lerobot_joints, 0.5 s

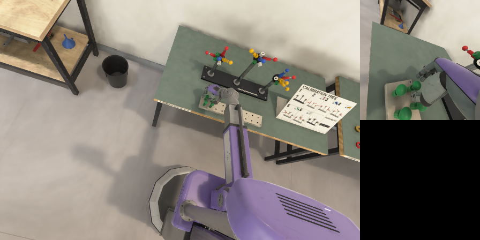R joints -11 78 110 29 -51 -52, 676 210 802, 0 0 -100, 64 77 0, 34, tips 15 23 122, 23 72 123, 7 71 123, -8 31 78, -18 32 70. Torso joints 629. Base. Camera -45 424 1960, 38 -7 -92, 31 -93 20
{"j1.pos": -11.4, "j2.pos": 77.7, "j3.pos": 110.3, "j4.pos": 28.9, "j5.pos": -51.1, "j6.pos": -51.8, "grip.pos": 36, "thumb_x.pos": 14.6, "thumb_y.pos": 23.2, "thumb_z.pos": 122.4, "index_x.pos": 23.3, "index_y.pos": 72.0, "index_z.pos": 122.9, "middle_x.pos": 6.5, "middle_y.pos": 71.5, "middle_z.pos": 123.1, "ring_x.pos": -8.3, "ring_y.pos": 31.2, "ring_z.pos": 78.3, "little_x.pos": -17.9, "little_y.pos": 32.1, "little_z.pos": 70.3, "t1.pos": 629.0, "forward.pos": 0.0, "left.pos": 0.0, "turn_left.pos": 0.0}

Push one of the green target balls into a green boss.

{"j1.pos": -11.3, "j2.pos": 77.3, "j3.pos": 111.1, "j4.pos": 29.2, "j5.pos": -50.8, "j6.pos": -52.3, "grip.pos": 35, "thumb_x.pos": 14.6, "thumb_y.pos": 25.7, "thumb_z.pos": 122.4, "index_x.pos": 23.3, "index_y.pos": 70.6, "index_z.pos": 122.9, "middle_x.pos": 6.5, "middle_y.pos": 69.6, "middle_z.pos": 123.1, "ring_x.pos": -8.4, "ring_y.pos": 30.9, "ring_z.pos": 77.2, "little_x.pos": -17.8, "little_y.pos": 32.2, "little_z.pos": 70.9, "t1.pos": 629.1, "forward.pos": 0.0, "left.pos": 0.0, "turn_left.pos": 0.0}
